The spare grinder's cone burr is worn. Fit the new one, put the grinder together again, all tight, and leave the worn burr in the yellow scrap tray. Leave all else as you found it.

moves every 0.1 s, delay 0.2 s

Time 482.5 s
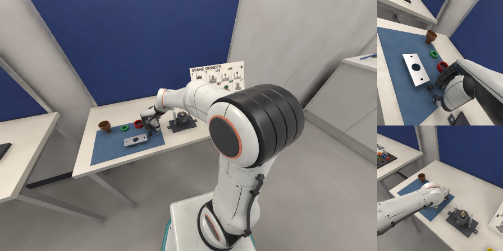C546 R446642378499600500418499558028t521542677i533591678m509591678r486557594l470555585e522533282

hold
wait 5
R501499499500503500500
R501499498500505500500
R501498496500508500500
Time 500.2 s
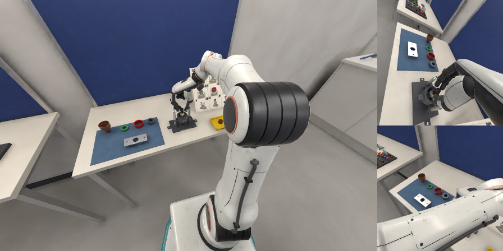C546 R489615396499600501405499530024t521543676i534588678m509588677r486557594l470556584e528535289

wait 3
R500500499
hold
R500499499
hold
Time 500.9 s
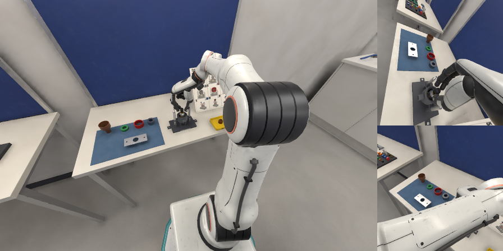C546 R489615396499600500405499530024t521543676i534588678m509588677r486557594l470556584e528535289

hold
Rt500504500i500494499m500496500
hold
Rt500504500i500495500m500496500
Rt500504500i500496500m500496500
Rt500504500i500496500m500496500
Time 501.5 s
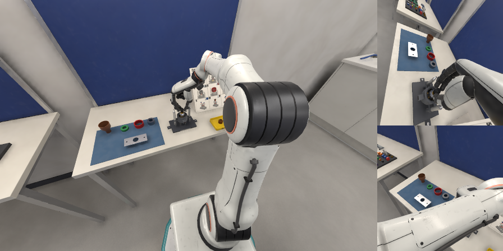C546 R489615396499600500405499530016t521547676i534583678m509585677r486557594l470556584e528535289

Rt500499500i499500500m500496500
R500500499500503500500t501505498i499498499m500499499r500500499
R500500499500509500500t502516495i498493497m500495497r500500496l500500497
R500499499500516500500t503525492i498488496m499490495
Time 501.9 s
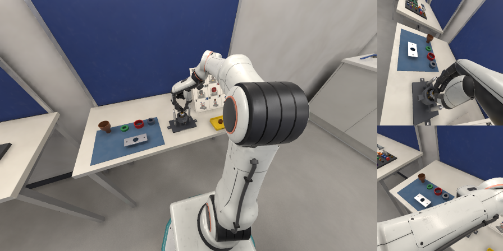C546 R489615396499600500405499531013t521547677i534582678m509582678r486557594l470556584e528535289

R500499499500522500500t503527491i498488496m499489495r500500496l501501496
R500499499501524500500i497488496r500500496l501501496
R500499499501524500500r500500496
R500499499501523500500r500501496l500501497
